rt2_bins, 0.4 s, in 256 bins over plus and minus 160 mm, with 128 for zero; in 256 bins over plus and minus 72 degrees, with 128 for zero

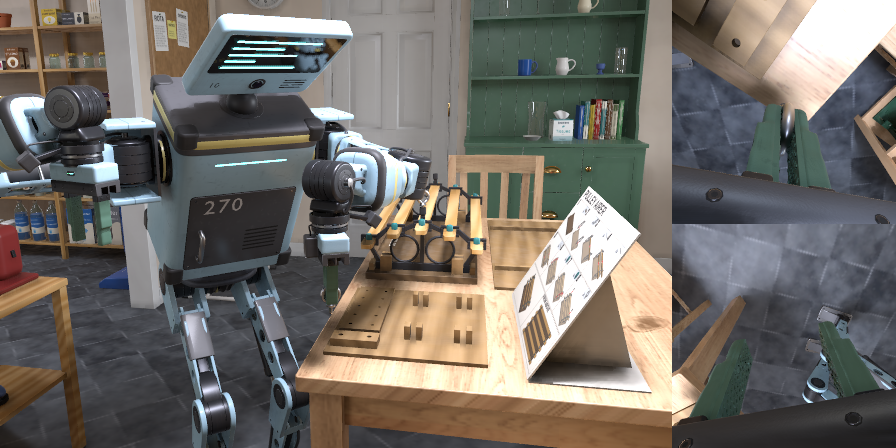R 402 -379 1007, 0 0 -100, -86 -50 0, 54. L 554 -12 876, 0 0 -100, 95 -32 1, 8. Base. Camera 1441 -499 1250, -85 48 -23, 49 87 -2

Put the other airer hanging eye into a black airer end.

0 128 128 128 128 128 128 131 128 128 156 128 128 128 255 128 128 128
